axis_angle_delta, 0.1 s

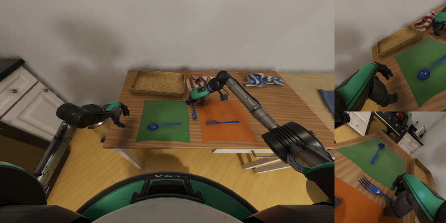R 515 -164 847, 0 1 -100, 2 100 1, 14, tips 17 27 107, 17 68 108, 7 43 74, -10 40 66, -21 39 60. L 364 198 935, -1 -17 -98, -100 1 0, 47, tips 15 -16 124, 23 -78 125, 6 -78 125, -10 -40 66, -21 -39 59. Base. Head 0 52. Camera 95 0 1377, 58 0 -82, 0 -100 0

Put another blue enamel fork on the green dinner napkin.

right position: 0.0 0.0 -0.2; gripper: 1.7; thumb: 0.0 -0.2 -0.1; index: 0.0 -0.2 -0.1; middle: 0.0 0.0 -0.1; ring: 0.0 0.0 -0.1; little: 0.0 0.0 0.0
left gripper: 4.7; thumb: 0.0 0.0 0.0; index: 0.0 0.0 0.0; middle: 0.0 0.0 0.0; ring: 0.0 0.0 0.0; little: 0.0 0.0 -0.1
base: 0.0 0.0 0.0
head: 0.1 -0.1
